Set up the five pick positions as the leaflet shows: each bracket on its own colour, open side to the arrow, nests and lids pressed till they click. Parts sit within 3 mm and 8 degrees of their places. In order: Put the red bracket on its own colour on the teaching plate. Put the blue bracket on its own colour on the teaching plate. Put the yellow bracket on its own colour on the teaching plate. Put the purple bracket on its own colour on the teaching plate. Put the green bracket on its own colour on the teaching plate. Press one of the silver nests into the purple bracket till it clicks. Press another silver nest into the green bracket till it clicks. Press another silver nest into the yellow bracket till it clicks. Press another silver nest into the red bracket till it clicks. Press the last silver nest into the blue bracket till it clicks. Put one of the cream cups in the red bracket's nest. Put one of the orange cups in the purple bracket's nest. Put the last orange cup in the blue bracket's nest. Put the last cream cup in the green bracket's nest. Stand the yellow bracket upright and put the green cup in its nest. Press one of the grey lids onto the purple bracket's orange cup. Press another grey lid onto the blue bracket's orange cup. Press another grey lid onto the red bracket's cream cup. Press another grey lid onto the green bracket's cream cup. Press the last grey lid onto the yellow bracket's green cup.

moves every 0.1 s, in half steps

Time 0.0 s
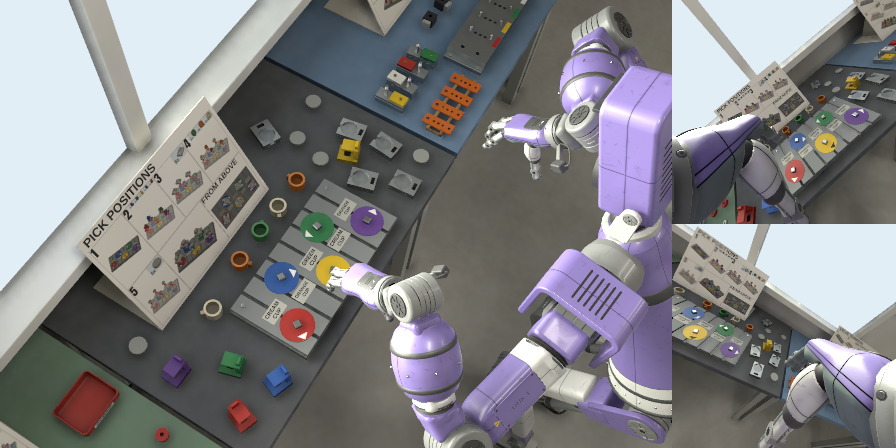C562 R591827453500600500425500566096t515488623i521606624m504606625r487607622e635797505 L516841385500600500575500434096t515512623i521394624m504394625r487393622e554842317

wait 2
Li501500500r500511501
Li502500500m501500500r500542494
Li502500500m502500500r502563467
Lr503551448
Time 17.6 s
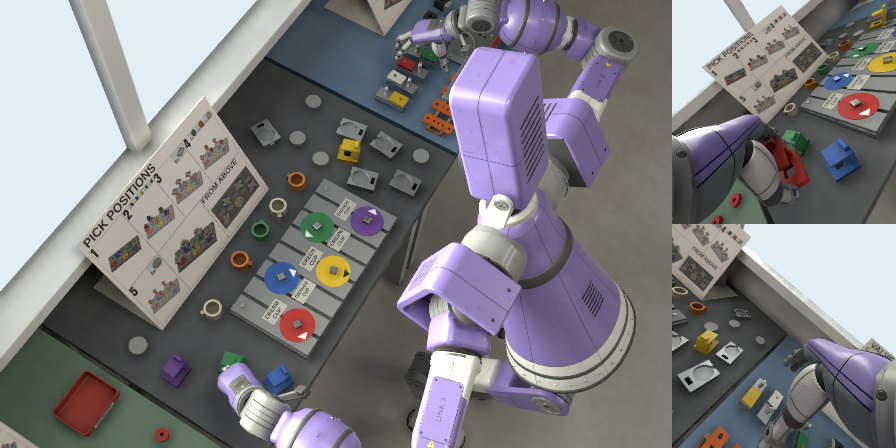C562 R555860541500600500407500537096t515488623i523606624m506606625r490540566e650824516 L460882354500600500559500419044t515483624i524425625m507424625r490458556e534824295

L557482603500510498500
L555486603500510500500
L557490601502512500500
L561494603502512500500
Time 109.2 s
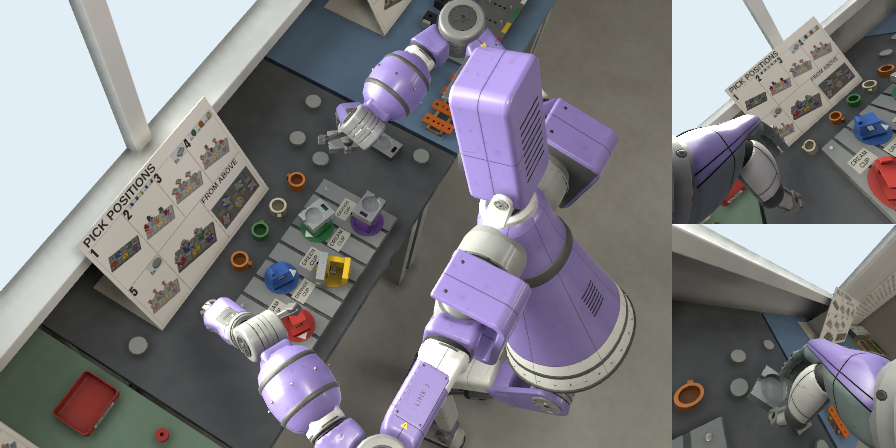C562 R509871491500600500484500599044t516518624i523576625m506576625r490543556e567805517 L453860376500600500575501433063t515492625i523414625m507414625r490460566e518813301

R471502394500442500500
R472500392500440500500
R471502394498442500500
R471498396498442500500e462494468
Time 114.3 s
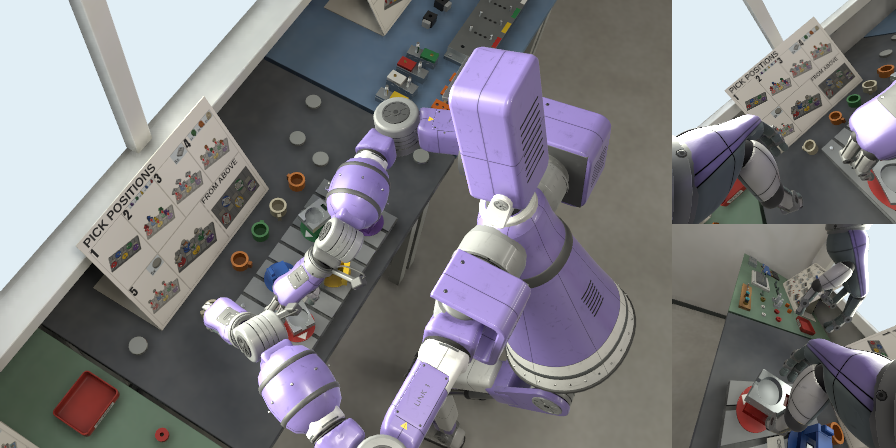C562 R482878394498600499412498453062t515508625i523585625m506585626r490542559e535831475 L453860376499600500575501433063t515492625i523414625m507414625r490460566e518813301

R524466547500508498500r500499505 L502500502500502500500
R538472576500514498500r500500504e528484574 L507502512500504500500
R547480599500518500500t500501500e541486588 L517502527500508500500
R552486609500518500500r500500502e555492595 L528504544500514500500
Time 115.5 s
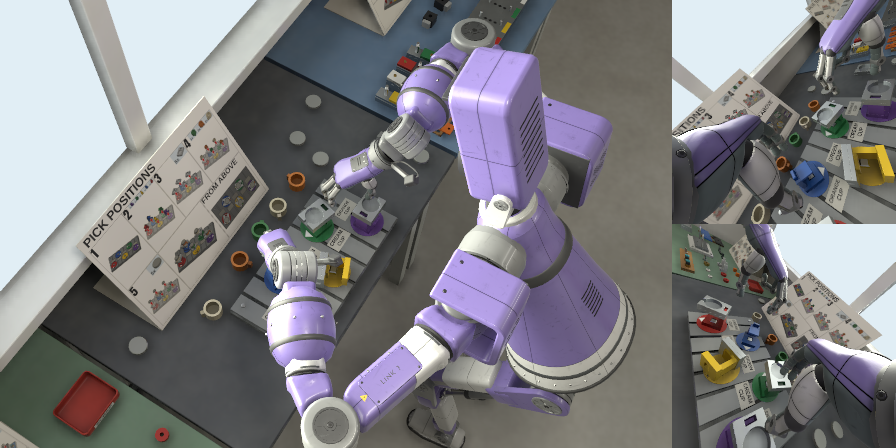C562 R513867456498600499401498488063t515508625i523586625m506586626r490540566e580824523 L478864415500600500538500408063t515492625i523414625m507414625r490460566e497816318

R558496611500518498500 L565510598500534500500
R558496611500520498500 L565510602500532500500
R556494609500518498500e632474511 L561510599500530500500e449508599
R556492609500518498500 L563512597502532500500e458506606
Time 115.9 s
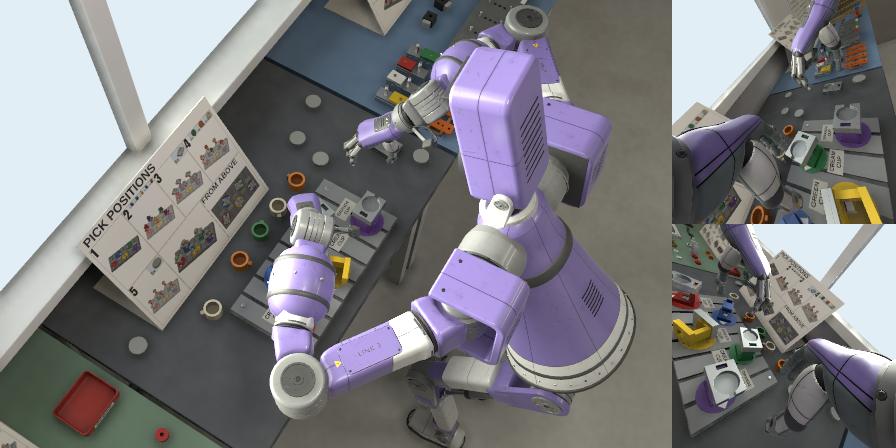C562 R525866480499600499400499502063t515508625i523586625m506586626r490540566e608821529 L491866437500600499515499401063t515492625i523414625m507414625r490460566e485819338

R556490613500520498500 L567512600502532500500e464508608
R554490615502520498500 L567512602500532498500
R552488615502518500500 L563510601500532500500
R554486615500518500500 L561508601502532500500
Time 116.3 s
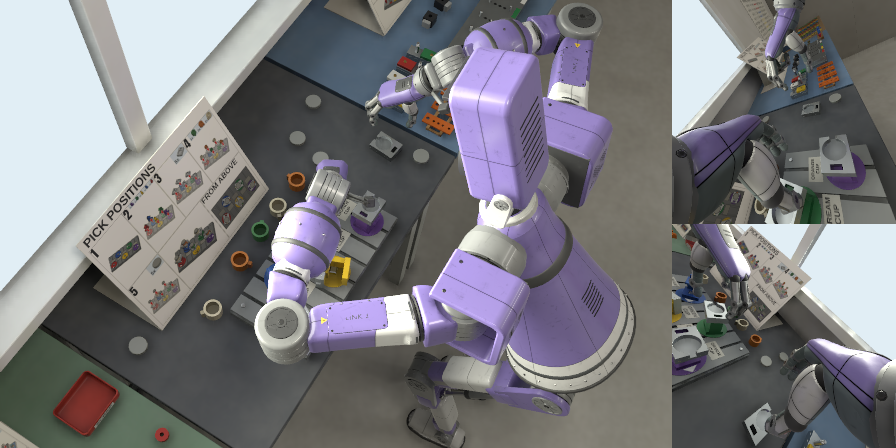C562 R536864501500600500401500515063t515508625i523586625m506586626r490540566e633816525 L504869455500600499493499400063t515492625i523414625m507414625r490460566e479821364

R556488615500520500500 L561508599502532500500e502508612
R556490613500520500500 L561508599502532500500e512504615
R556490611500518498500 L563508603502532500500e522506617
R547492593500516498500 L561508601500532500500e532510614
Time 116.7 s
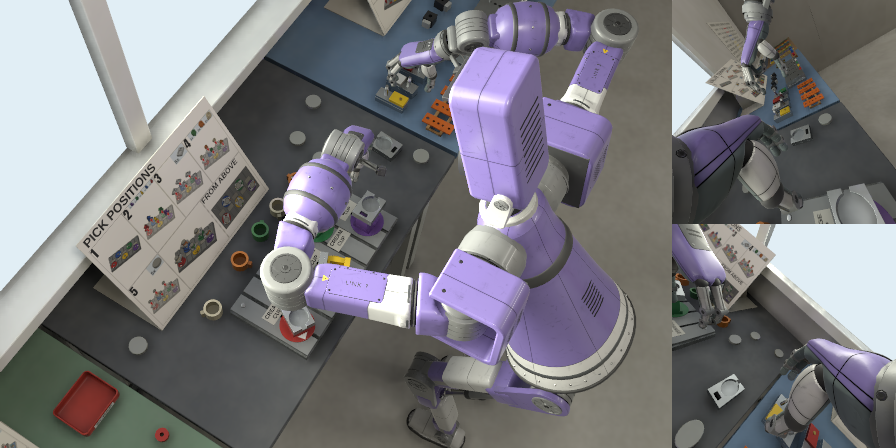C562 R549861529500600499405500530063t515508625i523586625m506586626r490540566e648813518 L519871480500600500467500406063t515492625i523414625m507414625r490460566e481822389

R536496570500512500500 L559508599500532500500e542510610
R525496549502510500500 L561510601502532500500e552514609
R516498533 L559518595502530500500e561518601
R507498518 L550540577502524500500e560528581
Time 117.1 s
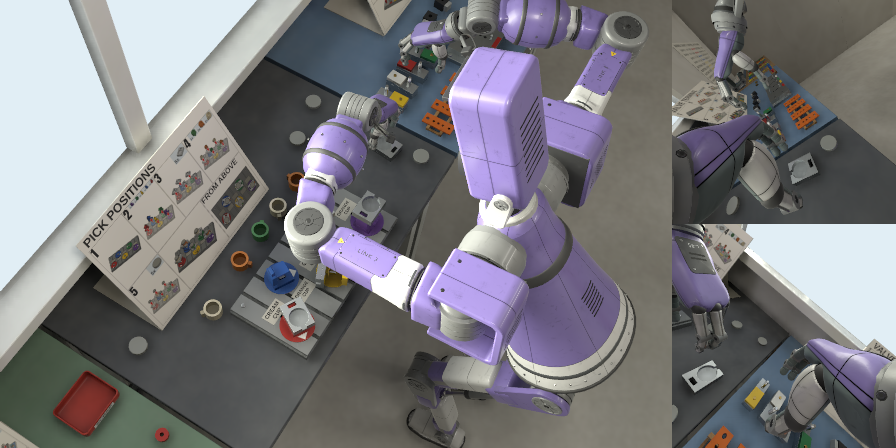C562 R555860540500600500407500536063t515508625i523586625m506586626r490540566e651812516 L532873501500600499445499416063t515492625i523414625m507414625r490460566e492825413

R504498508500502500500 L535560554502516500500
L519566529502510500500
L504558508
L496546500
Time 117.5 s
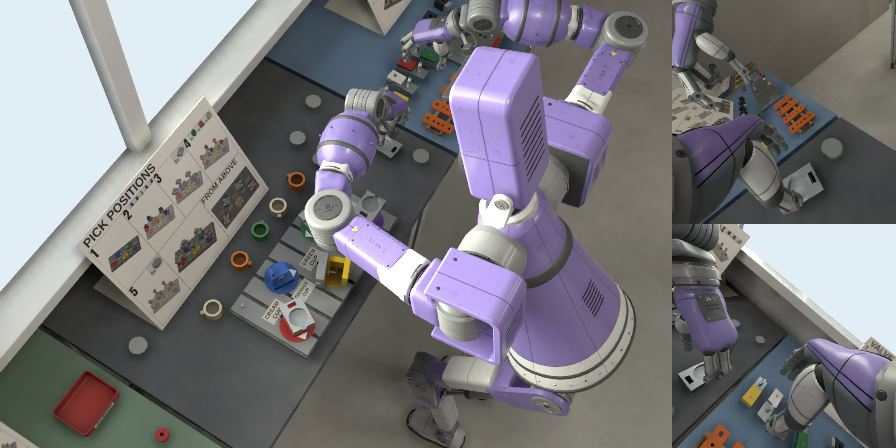C562 R556860542500600500407500537063t515508625i523586625m506586626r490540566e651812516 L537886509500600499438500421063t515492625i523414625m507414625r490460566e501833421

L496530500
L498516500
L500508500
hold
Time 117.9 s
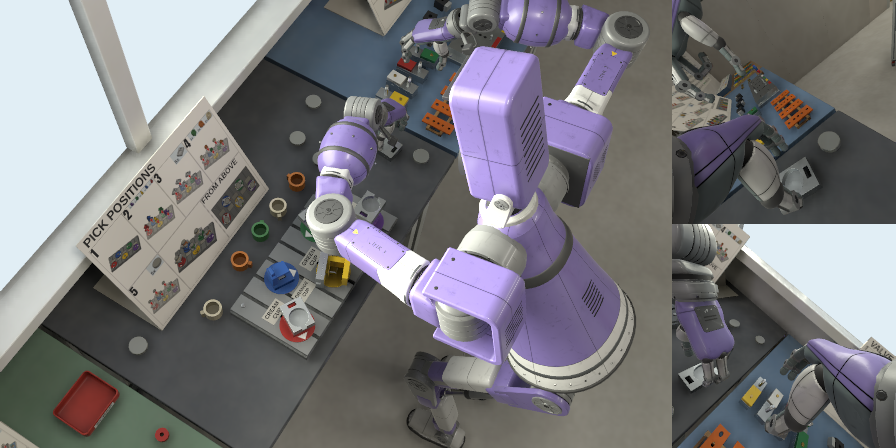C562 R556860542500600500407500537063t515508625i523586625m506586626r490540566e651812516 L537890509500600500439500421063t515492625i523414625m507414625r490460566e501835420

hold
L500512500
L502524500
L502536500
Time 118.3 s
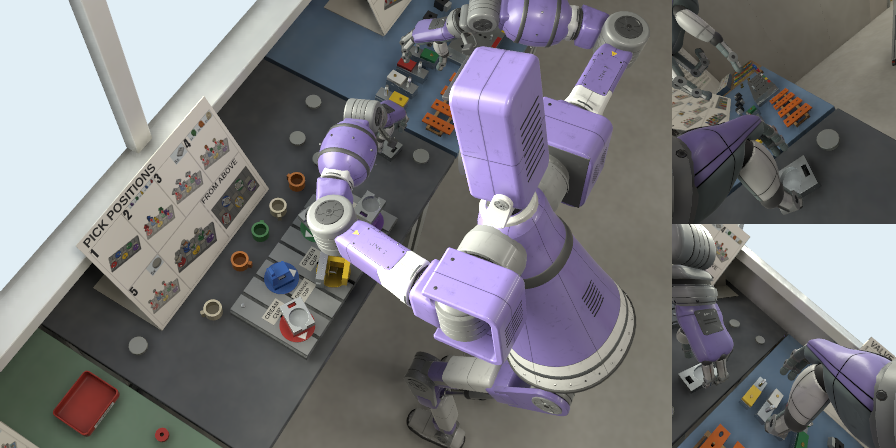C562 R556860541500600500407500537063t515508625i523586625m506586626r490540566e651812516 L537893509500600500439500421063t515492625i523414625m507414625r490460566e502837420

L502542498
L502538498e506514500
L500526500
L500514502
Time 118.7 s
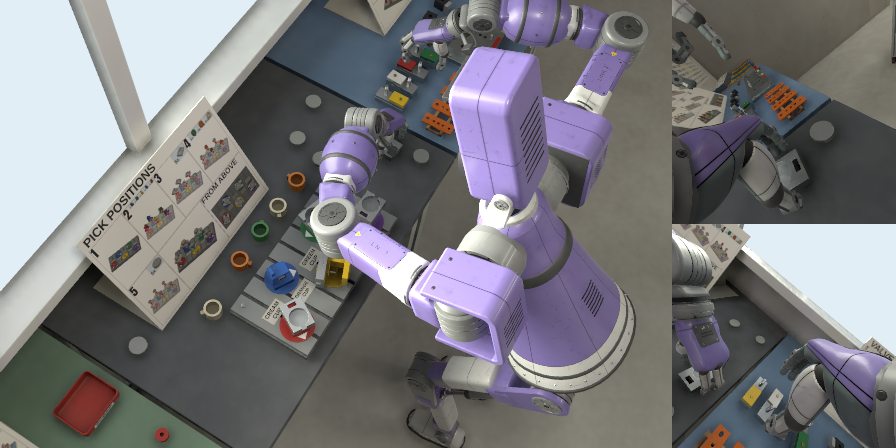C562 R556860541500600500407500537063t515508625i523586625m506586626r490540566e651812516 L537900509500600500439500421063t515492625i523414625m507414625r490460566e503840421

L500510500
hold
L498502500
hold
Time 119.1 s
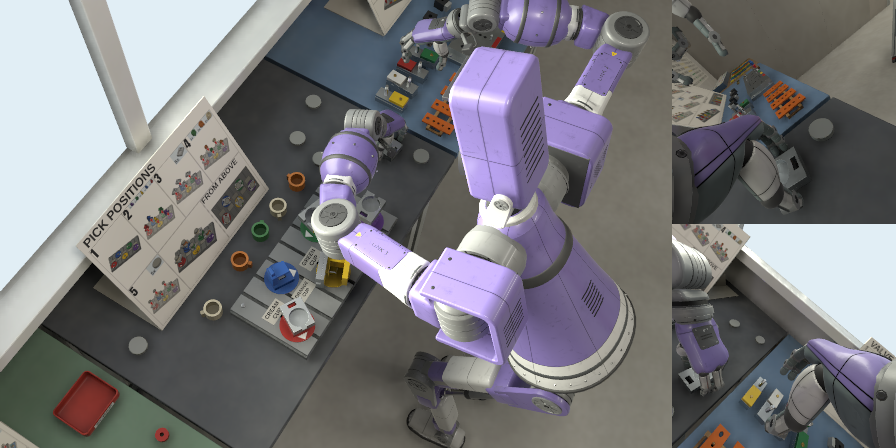C562 R556860541500600500407500537063t515508625i523586625m506586626r490540566e651812516 L537901509500600500439500421063t515492625i523414625m507414625r490460566e504841421

L500500500
Lt500498500i500503500m500503500
L500502500t500496500i500505500m500505500
Lm500505500
L500502500t500496500i500505500m500505500
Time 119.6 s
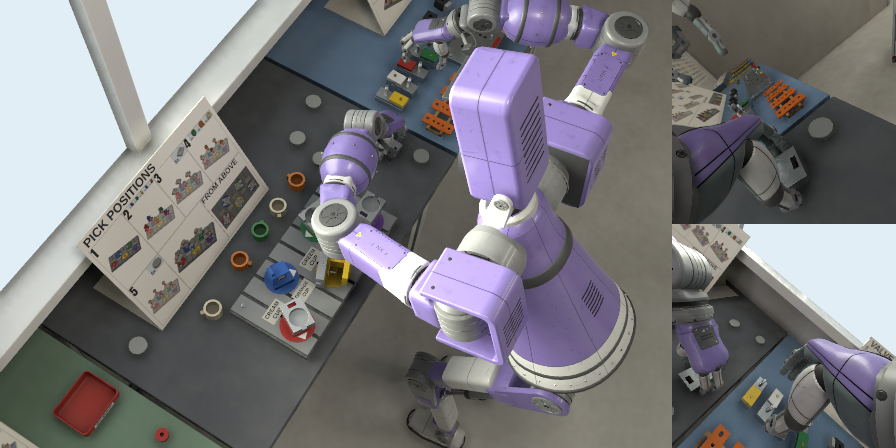C562 R556860541500600500407500537063t515508625i523586625m506586626r490540566e651812516 L537902509500600500439500421056t515489625i523418625m507418625r490460566e504841421

Lt500496500i500505500m500505500
Lt500496500i500505500m500505500
Lt500496500i500505500m500505500
Lt500501500i500505500m500501500
Lt501488498i500505499m500505498r500500499
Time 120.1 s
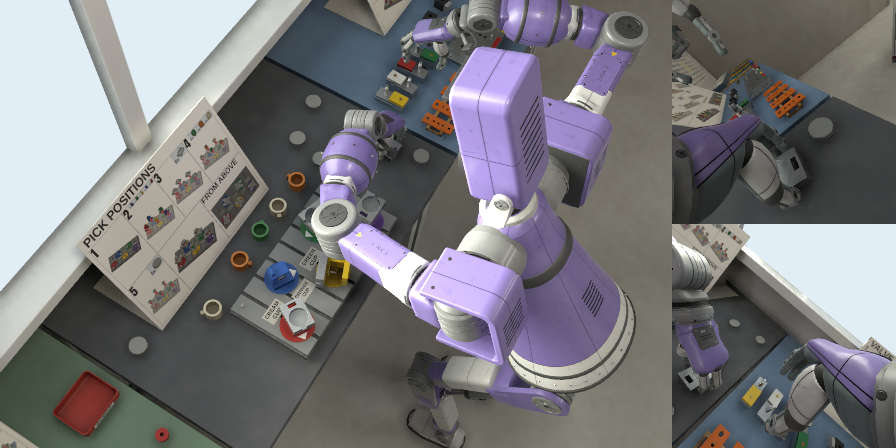C562 R556860541500600500407500537063t515508625i523586625m506586626r490540566e651812516 L537902509500600500439500421047t515487625i524424626m507424626r490460566e504841421

Lt502475495i499510498m499511497r500500497
Lt503464490i499515496m499515495
Lt502466491r500500497
Lt502465490i498518496m500518495r500500497
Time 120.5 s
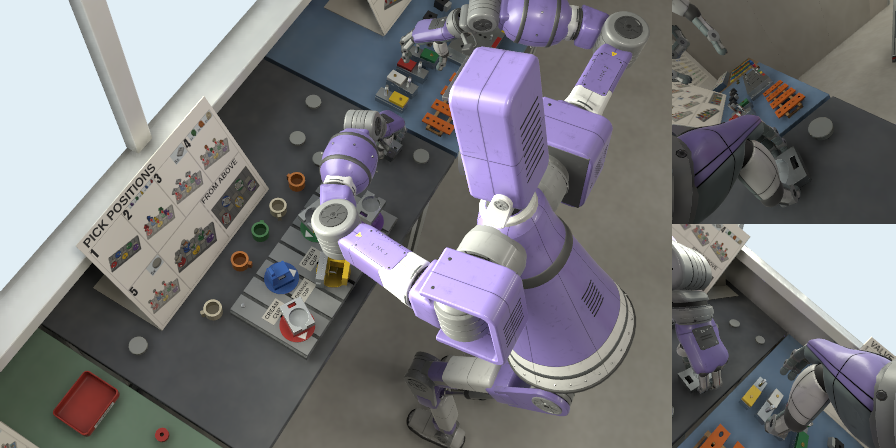C562 R556860541500600500407500537063t515508625i523586625m506586626r490540566e651812516 L537902509500600500439500421044t515483624i524424625m506424625r490460563e504841421

L500498500
L500486500r500500497
L500472500
L498454500t503465490r500499497
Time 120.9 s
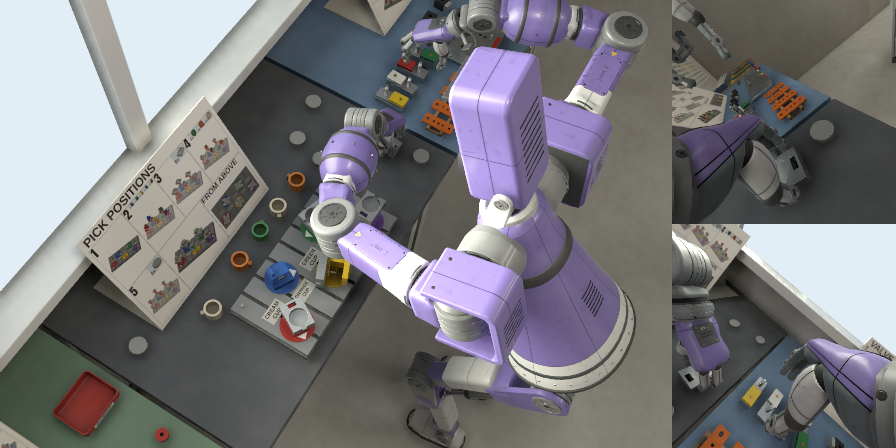C562 R556860541500600500407500537063t515508625i523586625m506586626r490540566e651812516 L537899509500600500439500421044t515484624i523425625m507425625r490460559e503840420

L498440500
L500420500
L500408496500502500500r500499498e480448499
L489412479500512500500e475450489
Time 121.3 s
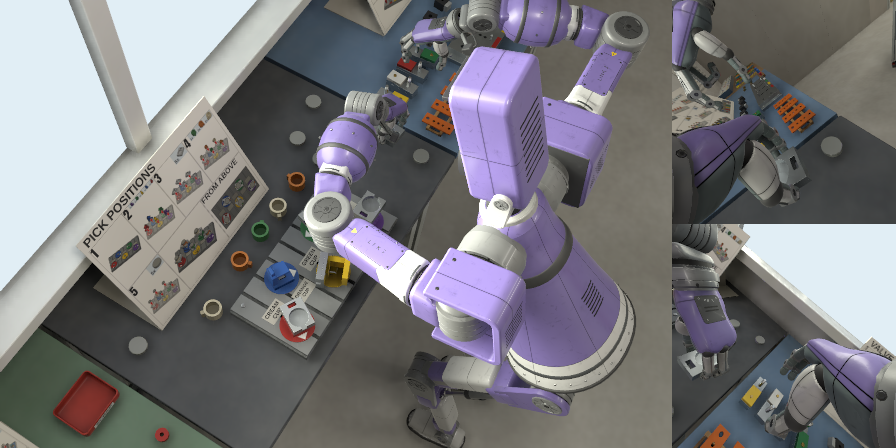C562 R556860541500600500407500537063t515508625i523586625m506586626r490540566e651812516 L537883509500600500438500421044t515484624i523425625m507425625r490458557e500831420

L474426459500524500500
L455450436500540500500
L442478419498552500500
L435492410498556498500
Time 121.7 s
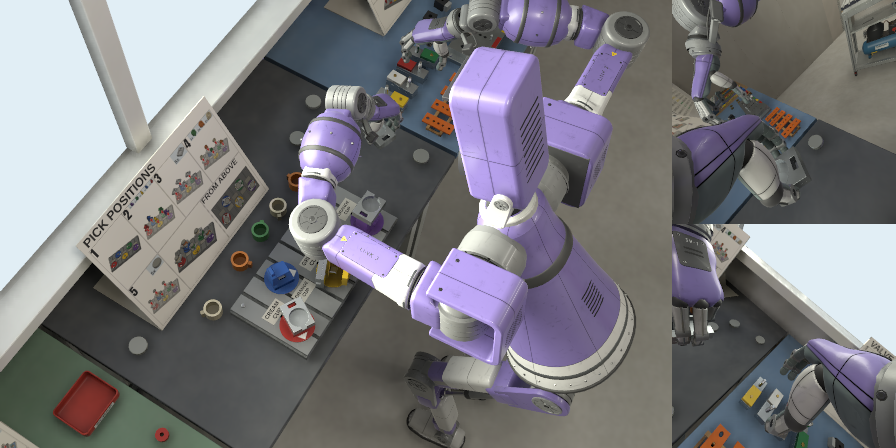C562 R556860541500600500407500537063t515508625i523586625m506586626r490540566e651812516 L529872496499600501420500440044t515484624i523425625m507425625r490458556e492828412

L433498404498558498500e471506450
L431502404498560500500e474500455
L433502408498560500500e480496459
L433504410498560500500
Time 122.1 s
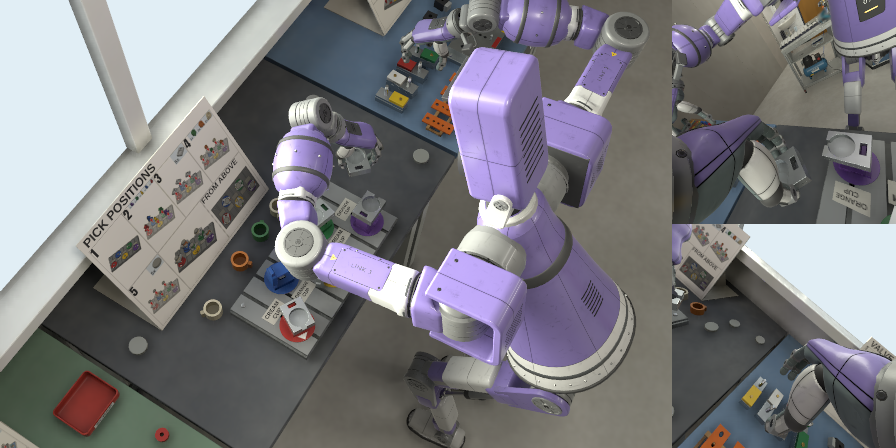C562 R556860541500600500407500537063t515508625i523586625m506586626r490540566e651812516 L516871479500600501404500474044t515484624i523425625m507425625r490458556e487829402

L433504410498560500500
L435506406498560500500
L437504405498558500500e484492461
L435502404498560500500e482474459
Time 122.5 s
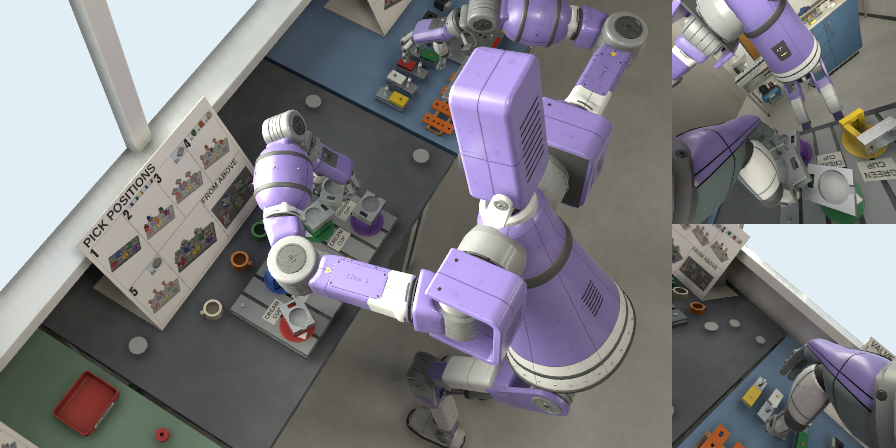C562 R556860541500600500407500537063t515508625i523586625m506586626r490540566e651812516 L500872457500600501402500522044t515484624i523425625m507425625r490458556e483828394

L433500408498560500500e482456461
L433500410498558500500e484446461
L434502412498558502500e488442459
L434502412498558502500e490442461
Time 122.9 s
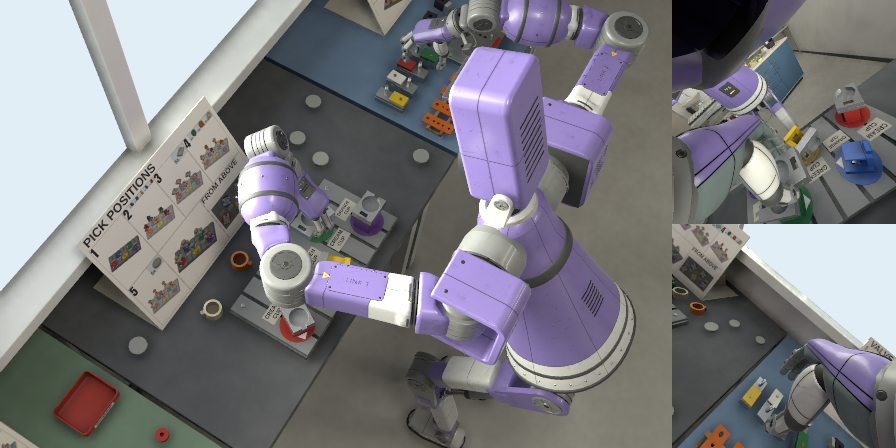C562 R556860541500600500407500537063t515508625i523586625m506586626r490540566e651812516 L488872440500600501417499556044t515484624i523425625m507425625r490458556e480817385

L435504410498558500500e492444460
L444510423498548500500e496458462
L455516438498536500500e498478468
L472522462498522500500
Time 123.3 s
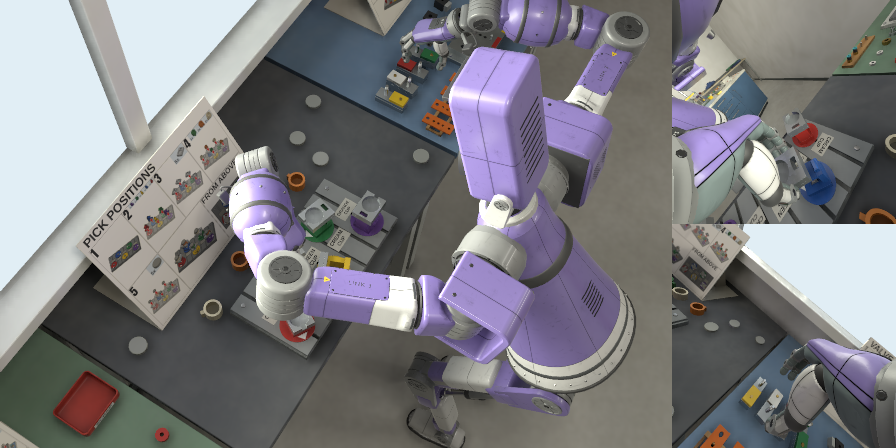C562 R556860541500600500407500537063t515508625i523586625m506586626r490540566e651812516 L474874421500600501447499585044t515484624i523425625m507425625r490458556e479809376

L487522483498510500500
L496514496
L498510500
L500504500
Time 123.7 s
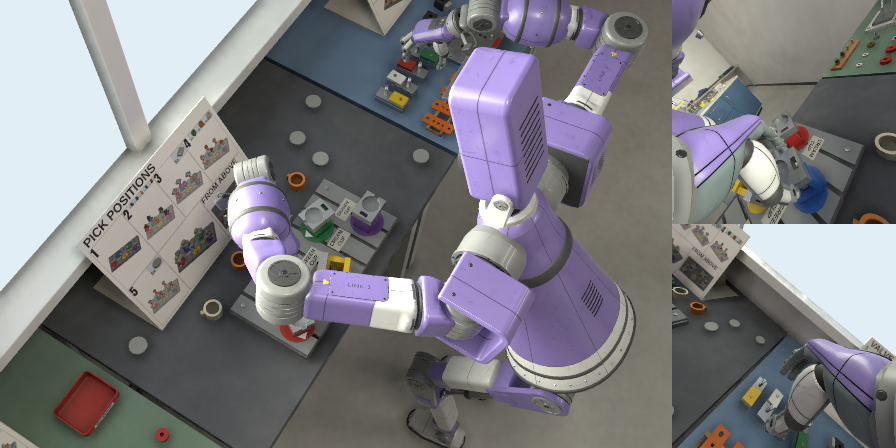C562 R556860541500600500407500537063t515508625i523586625m506586626r490540566e651812516 L472877419500600500450500587044t515484624i523425625m507425625r490458556e478810376

hold
hold
hold
L500500500502500500500
L500504498504502498500
